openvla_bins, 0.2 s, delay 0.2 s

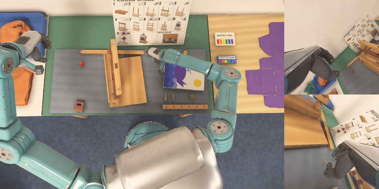R 66 -214 1170, 0 18 98, -71 -70 12, 15, tips 17 26 107, 17 68 108, 6 44 73. L -339 -147 681, -1 18 98, -5 98 -18, 33, tips 15 -23 125, 24 -70 125, 7 -71 126. Base. Camera 1154, 0 -18 -98

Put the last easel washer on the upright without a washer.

128 129 134 128 128 128 41 128 128 128 128 128 128 128 128 128 128 128 128 128 128 128 88 128 128 128 128 128 128 128 128 128 128 128 128
